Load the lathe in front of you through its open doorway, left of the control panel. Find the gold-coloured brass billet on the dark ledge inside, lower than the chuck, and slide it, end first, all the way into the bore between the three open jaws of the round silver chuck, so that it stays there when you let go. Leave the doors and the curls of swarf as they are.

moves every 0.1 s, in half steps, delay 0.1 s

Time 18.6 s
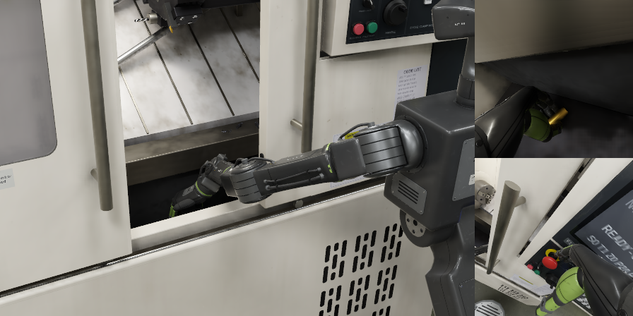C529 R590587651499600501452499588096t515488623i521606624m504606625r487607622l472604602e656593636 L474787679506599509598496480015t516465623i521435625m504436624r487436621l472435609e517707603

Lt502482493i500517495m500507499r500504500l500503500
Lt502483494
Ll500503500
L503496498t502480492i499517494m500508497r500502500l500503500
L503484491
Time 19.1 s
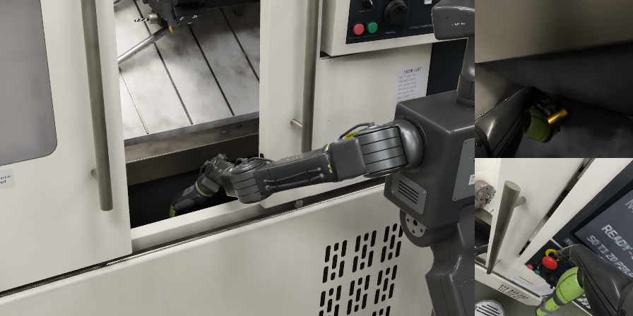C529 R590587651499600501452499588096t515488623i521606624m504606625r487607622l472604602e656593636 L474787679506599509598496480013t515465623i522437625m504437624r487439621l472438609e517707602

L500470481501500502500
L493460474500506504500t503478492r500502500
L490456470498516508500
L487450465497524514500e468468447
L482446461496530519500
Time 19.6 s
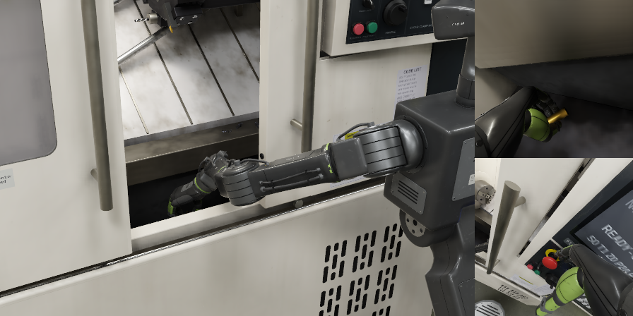C529 R590587651499600501452499588096t515488623i521606624m504606625r487607622l472604602e656593636 L472779673502600508596500473013t515465623i522437625m504437624r487441621l472440609e510701590

L479446461496532519500
L481446463498532518500
L482446464499532520500
L483446466499532520500
L485446469499530520500
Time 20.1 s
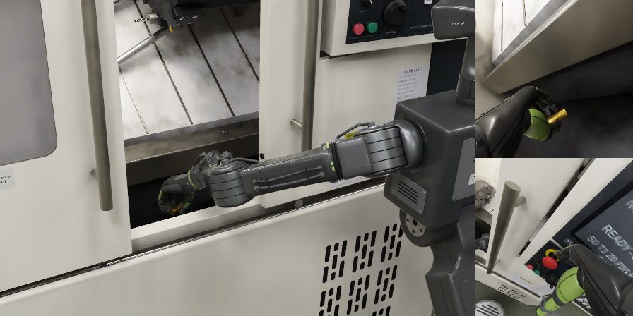C529 R590587651499600501452499588096t515488623i521606624m504606625r487607622l472604602e656593636 L466765663485599507582516445013t515465623i522437625m504437624r487442621l472440609e504692573

L487446473499530520500
L490450478499532520500
L491450479500532522500t504478491m501507498
L495450482500530522500
L499450487501530521500
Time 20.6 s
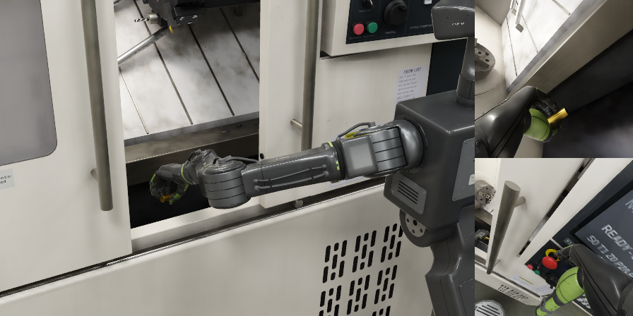C529 R590587651499600500452499588096t515488623i521606624m504606625r487607622l472604602e656593636 L461751657469594513558529424013t515465623i522437625m504437625r487442621l472440609e503685560

L502450492501530521500
L504452495502530522500
L506452498502530522500
L508454502502530522500
L512454507502530522500
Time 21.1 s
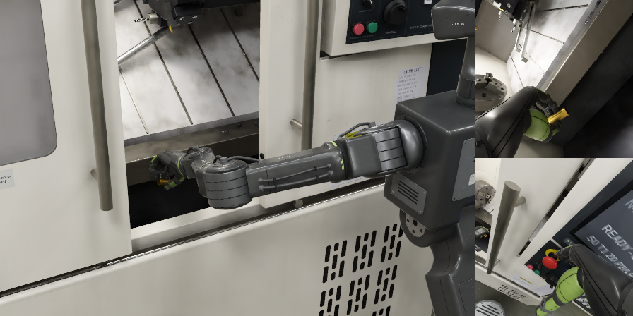C529 R590587651499600501452499588096t515488623i521606624m504606625r487607622l472604602e656593636 L461739656456586525527539412013t515465623i522437625m505437625r487442621l472440609e504679552

L517456511502530522500t504479492
L517456515504528524500
L519458519505528523500
L521460522505528523500
L524462525504528524500
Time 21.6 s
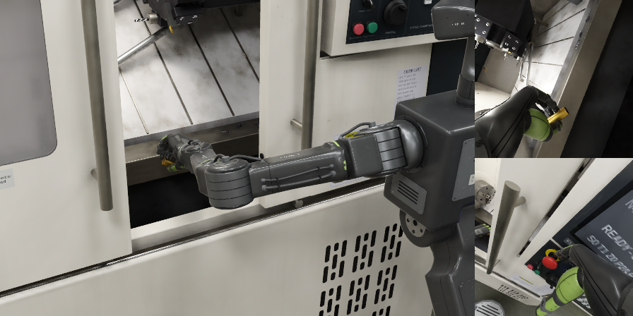C529 R590587651499600501452499588096t515488623i521606624m504606625r487607622l472604602e656593636 L465727661447574541493544411013t516465623i522437625m505437625r487442621l472440609e505678549

L525462531505528526500
L527464535506528524500
L528468536506526524500
L526468540507526526500
L527470545506526527500
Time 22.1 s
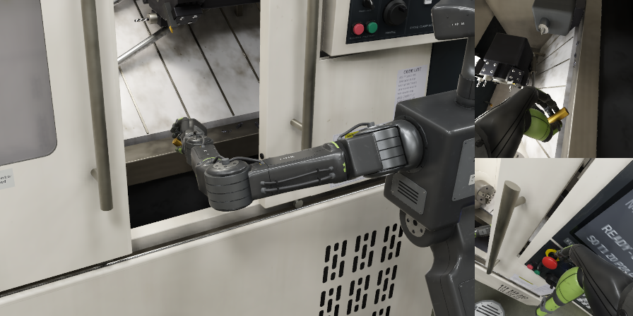C529 R590587651499600501452499588096t515488623i521606624m504606625r487607622l472604602e656593636 L471718671444559559460542419013t516465623i522437625m505437625r487442621l472440609e504682553

L527474545507524529500
L523476547507522529500
L519484547507522529500
L514486548508520531500
L507494543506518532500e507544543
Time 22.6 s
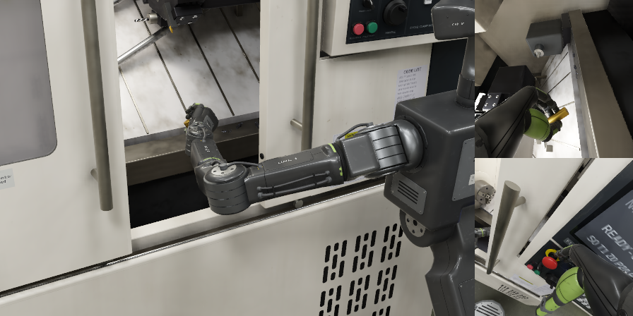C529 R590587651499600501452499588096t515488623i521606624m504606625r487607622l472604602e656593636 L476712684446540574433532433013t516465623i522437625m505437625r487442621l472440609e504689562

L495500539506516534500t504480492i498516494e509544544
L484510534506512534500
L471516526504510536500
L463526517501506535500
L462530508501502531500
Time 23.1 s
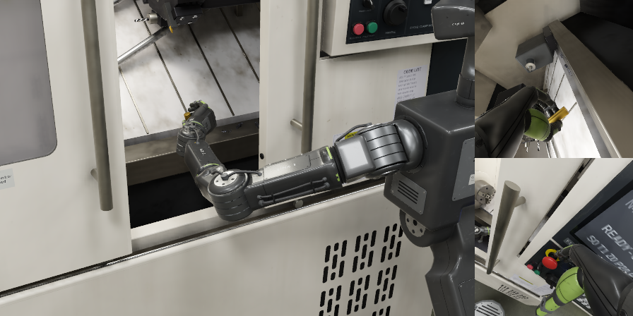C529 R590587651499600501452499588096t515488623i521606624m504606625r487607622l472604602e656593636 L471715694446519582418510444013t517466623i521437625m505438625r487442621l472440609e507700574

L466530503501500523500
L477524501500500514500
L491518501498500508500
L498508501
Lt501480492
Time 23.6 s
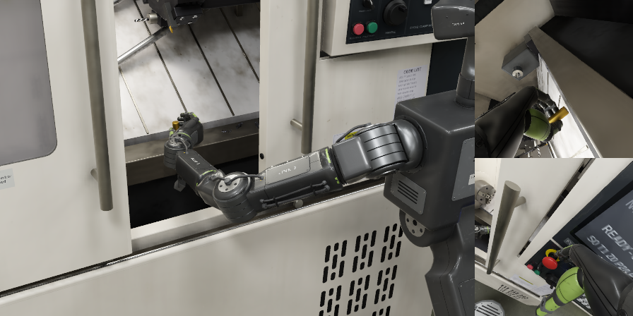C529 R590587651499600501452499588096t515488623i521606624m504606625r487607622l472604602e656593636 L464722695445510583417496445013t517466623i521437625m505438625r487442621l472440609e509704579

hold
hold
L504504500498500508500
L507512500496500517500
L507512500496500512500
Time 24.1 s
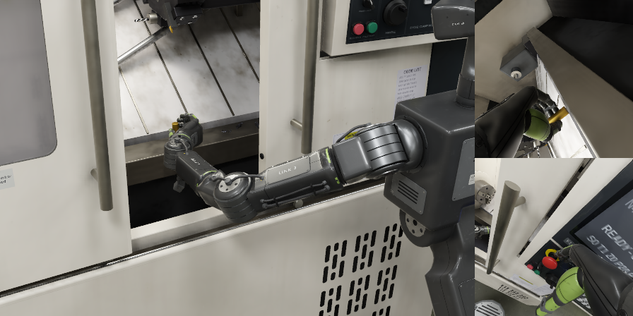C529 R590587651499600501452499588096t515488623i521606624m504606625r487607622l472604602e656593636 L465724695444509583417492445013t516466623i521437625m505438625r487442621l472440609e509704579

L504508500
L504504500
L504504500t501485495i499512496m500504498
Lt500495499i500504499m500501500
Lt501501500i500499500m500499500r500499500l500499500
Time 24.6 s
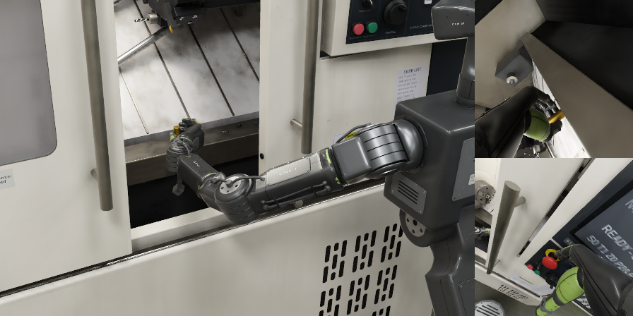C529 R590587651499600501452499588096t515488623i521606624m504606625r487607622l472604602e656593636 L465726695444508582417489445014t516466623i520437625m505438625r487442621l472440609e510705579

L502500499t501503500i500497500m500497500r500496500l500496500
Lt501504500i500495500m500495500r500496500l500494500
Lt500515500i500486500m500487500r500485500l500484500
Lt499513500i500490500r500488500l499486500
Lr500489500l500490500
